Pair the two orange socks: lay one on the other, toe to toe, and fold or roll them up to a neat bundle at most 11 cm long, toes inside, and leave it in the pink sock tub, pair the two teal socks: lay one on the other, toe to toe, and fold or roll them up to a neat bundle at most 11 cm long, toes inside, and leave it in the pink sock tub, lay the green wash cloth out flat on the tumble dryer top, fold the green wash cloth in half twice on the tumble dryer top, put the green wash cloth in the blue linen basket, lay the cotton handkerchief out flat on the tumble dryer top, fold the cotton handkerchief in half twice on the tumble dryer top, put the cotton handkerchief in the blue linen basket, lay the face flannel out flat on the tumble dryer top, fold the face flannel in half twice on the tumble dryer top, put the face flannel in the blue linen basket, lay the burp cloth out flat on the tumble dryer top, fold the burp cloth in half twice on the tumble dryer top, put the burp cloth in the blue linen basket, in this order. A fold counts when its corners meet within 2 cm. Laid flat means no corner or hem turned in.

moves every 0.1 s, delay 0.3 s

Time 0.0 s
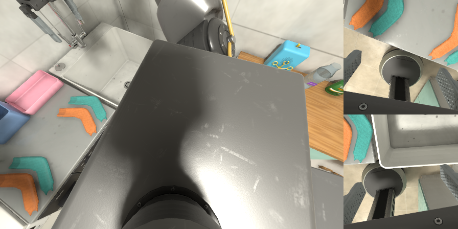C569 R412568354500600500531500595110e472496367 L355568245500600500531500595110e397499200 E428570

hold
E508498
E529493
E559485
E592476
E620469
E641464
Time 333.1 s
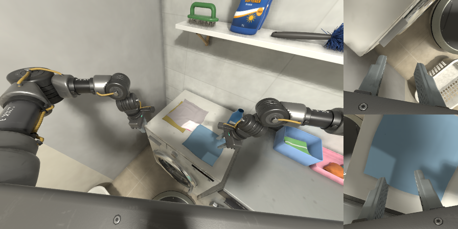C550 R565645321473595513508489599040e638562291 L462639342514599506491507401042e395556326 E505550

B501499469
B501499477
R499500500 B500499486
L499500500
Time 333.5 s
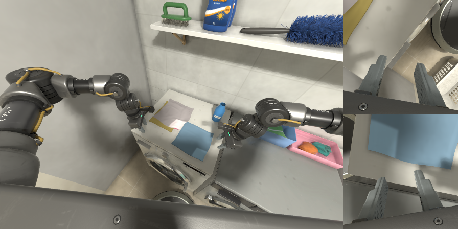C549 R565645322473595513508489599040e638562292 L462639342514599506491507401042e394556326 E505550

L498500499
hold
hold
hold
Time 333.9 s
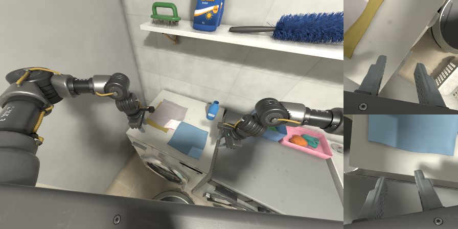C550 R564645322473595513508489599040e638562292 L461639342514599506491507401042e394556326 E505550

hold
R497500502 L500501502 B500500500
R491500506 L499502506500501500500e502496501
R483500512499501499500 L498504512500503501500e504496502
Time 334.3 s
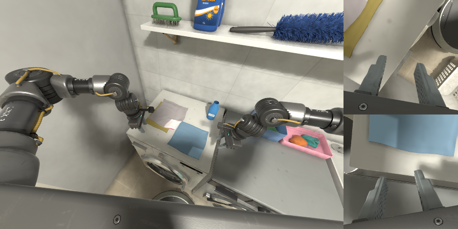C549 R565645322473595513508489599040e638562292 L461639342514599506491507401042e394556326 E505550

R476501517499502498500 L497505518500503501500e506499503
R470502521499503498500 L497507522500504501500e506501503
R466502524499503498500 L497508525500505501503
R464502525499503497500 L497508526500505501500
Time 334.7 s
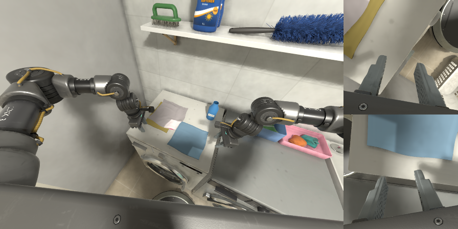C549 R561646324473596512508490599040e634563296 L461641345514599506489507401042e395556327 E505550

R464503525499503497503 L497509525500505501495
R464503524499503497500 L496509525501506501500
R465504524498503497500 L497509525501506502494
R465505525498503497496 L497510525500506502500
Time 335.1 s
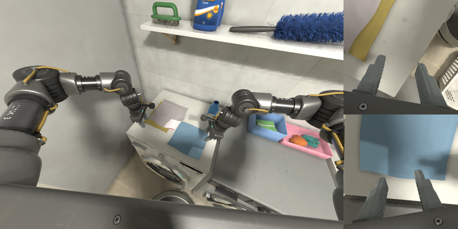C550 R547646334477597512512491599040e619563309 L460643354513599504483506402045e398556328 E505550

R465506525499504497495e452499518 L498511526500507502500
R466507524499504497500 L498512526500507502500
R466508524498504496500 L499514526501508502500
R466512523498504496500 L499516526501508502500
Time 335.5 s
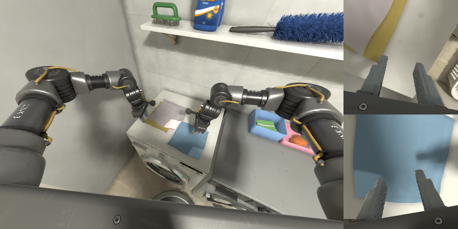C549 R532648344482598510516493598043e600564318 L459647365511599503474506404039e404557330 E505550

R466515522499504496500 L499519526500506502497
R468519521499504496500 L500520525500505502500
R471523520499504497496 L501521523501505502495
R477526515499503497500 L501521519501504502500
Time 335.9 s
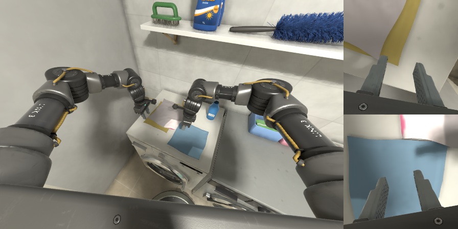C549 R518652354488599507522495598038e578564324 L458653376509600502463505407039e414560333 E505550

R483526511499503497500 L501519515501504502500
R491520506500502497500 L501514508
R497513502500502498500 L501508504501502501500
R500506501 L501504501
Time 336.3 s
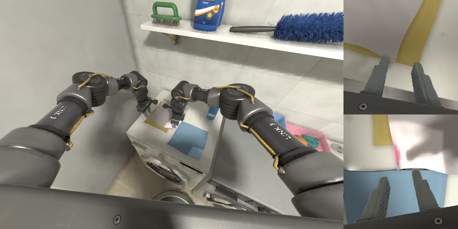C550 R505661362493600505527497596034e554570322 L458662386506600501456504410034e429566335 E505550

hold
hold
R500500500
hold
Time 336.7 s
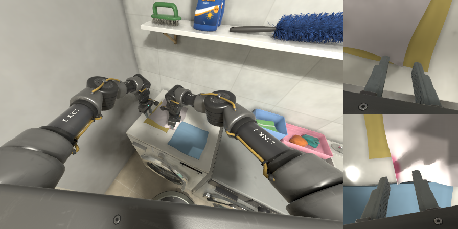C549 R503667364496600504529497596034e543574320 L458666388505600502453504412034e436570334 E505550

R500502500 L500502500
R500504500 L500504500
R500507500 L501507501500499501500
R500509500500501499500 L501509502
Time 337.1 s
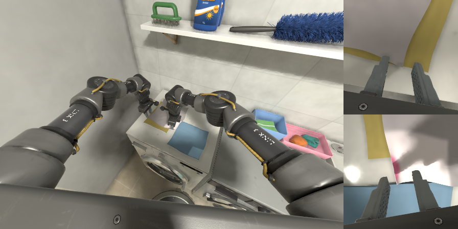C549 R503668364496600505529497596034e543574320 L458666388505600502453504412034e436570334 E505550

R501510500500502499500 L502512501501498502500
R501511500500502499500 L501512501
R500511500501502499500 L501512501501499501500
R500511499 L500511501501499501500
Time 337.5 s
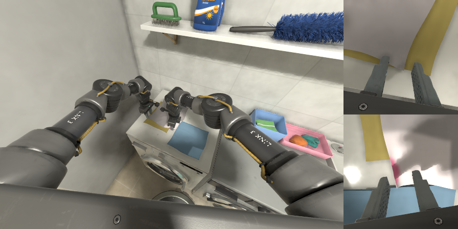C549 R503671364497600505530497595034e541576318 L458670389504600502454503411034e439573334 E505550

R500509499 L500509500
R500505500 L500505500
hold
hold
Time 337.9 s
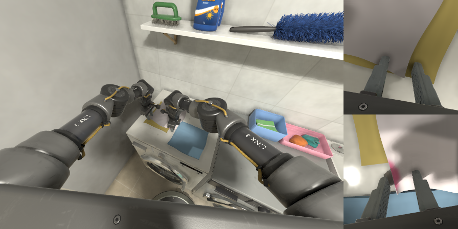C549 R503676364498600505532496595034e538579316 L459675389502600503456504410034e444577332 E505550

L500502500
hold
hold
R500501501500500500496 L500501501500500500496
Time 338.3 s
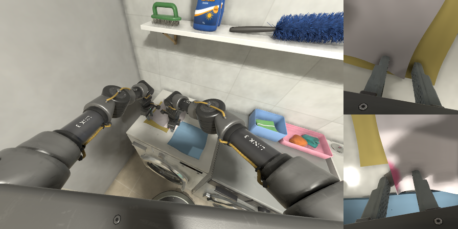C549 R503676364498600506532495595034e537580316 L459675389502600504456504410034e444578332 E505550

R500501502 L501501501
R501501503 L501501502500500500496
R501501503500500500496 L501501502500500500496
R502501504 L501501503
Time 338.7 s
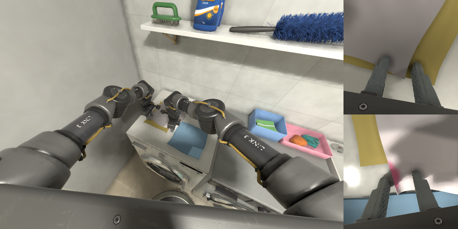C549 R503676364498600505532496595034e537580316 L459675390502600504456504410030e445578332 E505550

R501501504500500500496 L501501503500500500496
R501501504 L502501503
R501501503500500500496 L502501503500500500496
hold
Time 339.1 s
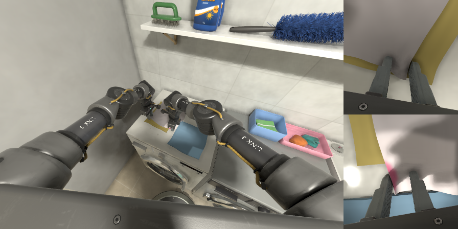C549 R504676366498600505532496595023e535581315 L459675390502600503456504410022e448579332 E505550

R500501500500500500497 L501501501500500500497
hold
R500501500
R500501500500500500496 L500501500500500500505
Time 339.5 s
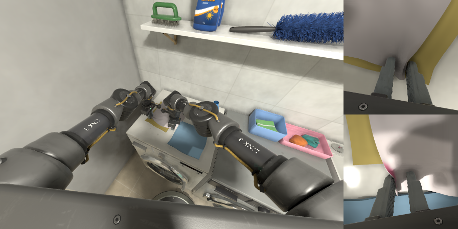C549 R504676367498600505532496595016e532581314 L460675391502600503456504410016e451581331 E505550

R500501501
R500501501500500500497e499499500 L499501499500500500510
R501501502e500498500
R501501502500500500497e499499500 L498501498500499500504
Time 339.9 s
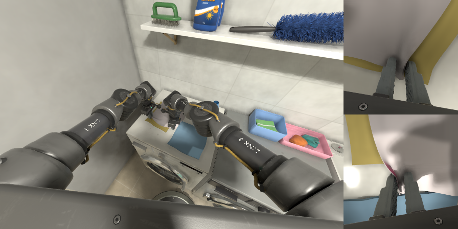C549 R504676367498600505532496595012e532581314 L460675391502600503456504410020e451581331 E505550

R501501502e498501499 L499501497
R501501502500500500497e498501500 L498501497500500500505
R501501502e498501500 L498501498
R501501502e499501499 L499501498
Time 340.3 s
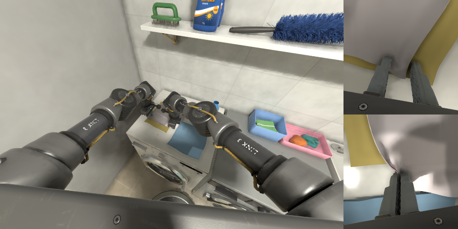C549 R504676367498600505532495595003e531581313 L459676391501600504457504410029e450581331 E505550

R500501501500500500506e500499500 L499501498
Re502498502
hold
hold
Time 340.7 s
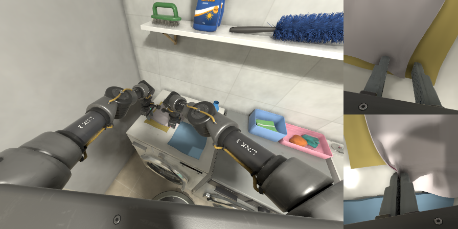C549 R504676368498600505532495595002e531581313 L459675390501600504456504410034e447579332 E505550

hold
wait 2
R501498501
R501494501500501501500 L500501500499500500500
R500488503501502502500 L500501499498500501500
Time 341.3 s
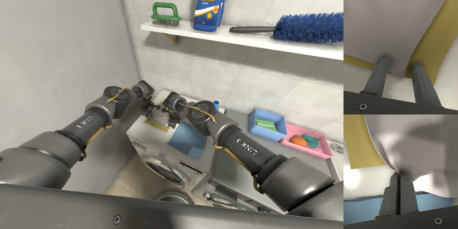C549 R504676368498600505532495595003e531581314 L459675389501600504456504410034e445579332 E505550

R500483504501502502500 L500500499498500501500
R501479506501502502500 L500500500498500501500
R499478506501502502500 L500500500
R498478507501502502500
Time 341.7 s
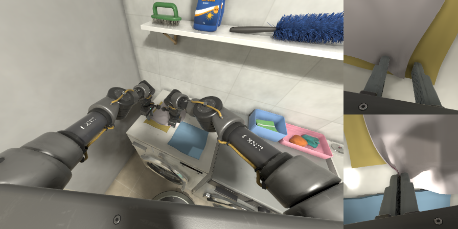C549 R504673368497600507534495594003e535578316 L459675389501600502456502410034e448580331 E505550

R498480507501502502500
R497481508502502503500
R496481510502502503500
R496481511
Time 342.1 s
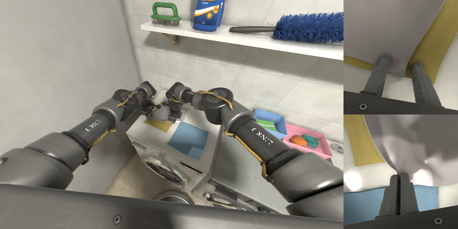C549 R504664371494599508537494593003e541571320 L459675389500600500456501410034e452581330 E505550

R495483509501501502500
R496487507
R498492505501501501500
hold
